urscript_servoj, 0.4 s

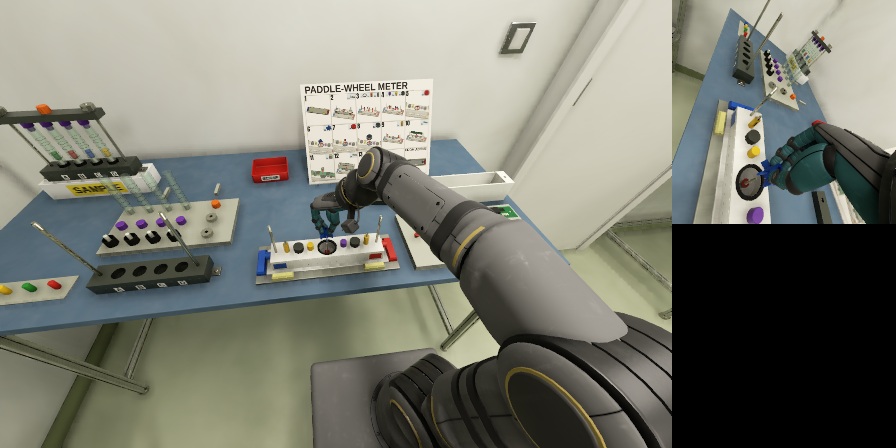R joints -23 -16 -12 119 25 50 -51, 392 126 113, 0 0 -100, 66 75 0, 4, tips 13 31 104, 20 47 106, 5 48 105. Torso joints 408. Base. Head -7 47. Camera 18 149 529, 68 -8 -73, -12 -99 0
servoj([-0.3935, -0.2724, -0.2163, 2.0715, 0.4421, 0.8649, -0.8928])
rq_move(242)
set_thumb([0.013, 0.031, 0.104])
set_index([0.020, 0.047, 0.106])
set_middle([0.005, 0.048, 0.105])
set_torso([0.408])
set_base([0.000, 0.000, 0.0000])
set_head([-0.1190, 0.8220])

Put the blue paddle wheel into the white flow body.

servoj([-0.3998, -0.2639, -0.2275, 2.1216, 0.4687, 0.8125, -0.9338])
rq_move(255)
set_thumb([0.013, 0.040, 0.101])
set_index([0.019, 0.041, 0.104])
set_middle([0.005, 0.043, 0.103])
set_base([0.000, 0.000, -0.0001])
